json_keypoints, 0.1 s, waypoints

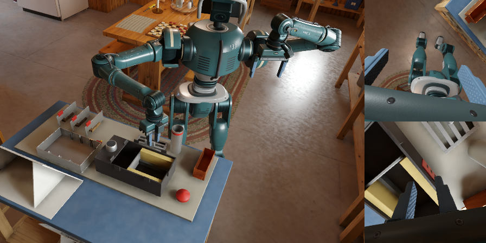R 418 -311 160, 1 -1 -100, -58 81 -1, 30. L 317 149 418, 0 0 -100, 0 -100 0, 110. Base. Camera 1257 -388 1000, -74 17 -65, 14 99 9
{"right": {"points": [417.5, -309.5, 280.1, 432.7, -330.7, 160.4, 403.8, -290.3, 159.9]}, "left": {"points": [316.8, 148.8, 538.3, 316.8, 83.8, 418.3, 316.7, 213.8, 418.3]}, "base": [0.0, 0.0, 0.000]}

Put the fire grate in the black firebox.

{"right": {"points": [409.9, -308.7, 281.7, 420.6, -332.5, 161.9, 400.1, -287.2, 161.4]}, "left": {"points": [317.5, 148.0, 538.1, 317.5, 83.0, 418.1, 317.5, 213.0, 418.1]}, "base": [-0.1, 0.1, 0.000]}
